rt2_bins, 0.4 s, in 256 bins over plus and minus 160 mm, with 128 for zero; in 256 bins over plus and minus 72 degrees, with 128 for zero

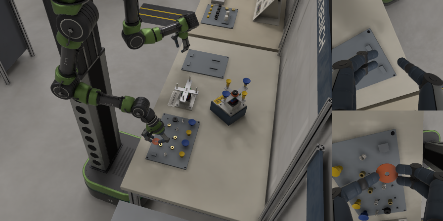R 351 -192 74, 0 0 -100, -100 4 0, 27, tips 0 -22 129, 12 21 130, -12 22 130. L 246 488 120, 0 0 -100, -89 46 0, 36, tips 0 27 145, 12 -26 147, -12 -26 146. Base. Camera 709 -1020 1374, -22 61 -76, 94 35 1

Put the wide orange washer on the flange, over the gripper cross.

0 150 180 158 128 128 112 231 128 128 128 128 128 128 128 128 128 128 128 128 128 128 128 183 128 128 128 128 128 128 128 128 128 128 128 128
